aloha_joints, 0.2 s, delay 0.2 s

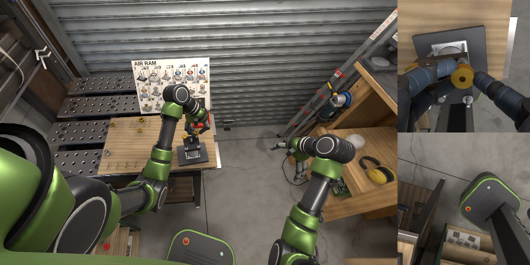R joints 8 5 120 31 -97 139, 501 -224 181, 0 0 -100, -71 -70 0, 126, tips 0 -75 146, 12 74 147, -12 74 147. L joints 1 14 108 41 -107 120, 540 163 179, 0 0 -100, 24 -97 0, 15, tips 0 17 145, 12 -15 146, -12 -15 147. Torso joints 816. Base. Camera 102 21 859, 53 16 -83, 29 -96 0
[0.024, 0.252, 1.879, 0.713, -1.862, 2.097, 0.12, 0.000, 0.017, 0.145, 0.012, -0.015, 0.146, -0.012, -0.015, 0.147, 0.144, 0.087, 2.102, 0.544, -1.700, 2.425, 1.00, 0.000, -0.075, 0.146, 0.012, 0.074, 0.147, -0.012, 0.074, 0.147, 0.816, 0.000, 0.000, 0.000]

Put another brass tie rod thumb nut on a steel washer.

[0.024, 0.254, 1.857, 0.706, -1.859, 2.102, 0.01, 0.000, 0.010, 0.141, 0.012, -0.008, 0.144, -0.012, -0.008, 0.144, 0.144, 0.087, 2.102, 0.544, -1.700, 2.425, 1.00, 0.000, -0.075, 0.146, 0.012, 0.074, 0.147, -0.012, 0.074, 0.147, 0.816, 0.000, 0.000, 0.000]
